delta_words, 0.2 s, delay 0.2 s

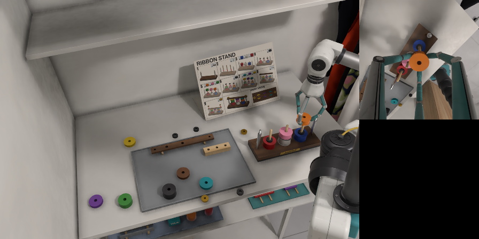R 456 962 958, 0 100 0, 35 0 -94, 49, tips 0 -30 199, 27 16 199, -27 16 199. Base. Camera 1133, -5 70 71, 100 7 0

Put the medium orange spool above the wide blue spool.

R right 12 down 13 away 12 tipaway 0 close 15t500514497i482489495m520489494 B500500500
